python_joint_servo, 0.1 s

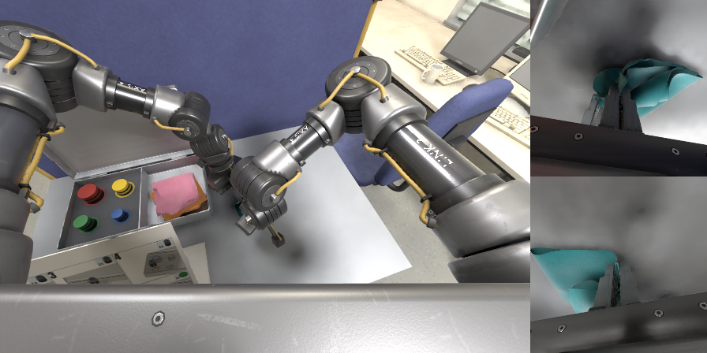R joints 89 -10 -116 120 -69 -34 166, 361 43 21, 29 21 -94, -77 63 -10, 6. L joints 97 19 -123 108 -42 13 48, 418 75 46, -25 -29 -92, 76 -65 0, 2. Torso joints 718. Base. Head 0 56. Camera 121 0 602, 56 0 -83, 0 -100 0
right.servo_j([1.552, -0.179, -2.017, 2.087, -1.199, -0.589, 2.897])
right.gripper.move(0.006)
left.servo_j([1.697, 0.326, -2.140, 1.893, -0.740, 0.223, 0.839])
left.gripper.move(0.002)
torso.move(0.718)
base.move(0.000, 0.000, 0.000)
head.move(-0.002, 0.981)

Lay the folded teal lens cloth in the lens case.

right.servo_j([1.552, -0.168, -2.017, 2.086, -1.194, -0.588, 2.885])
right.gripper.move(0.007)
left.servo_j([1.696, 0.325, -2.140, 1.891, -0.741, 0.225, 0.839])
left.gripper.move(0.000)
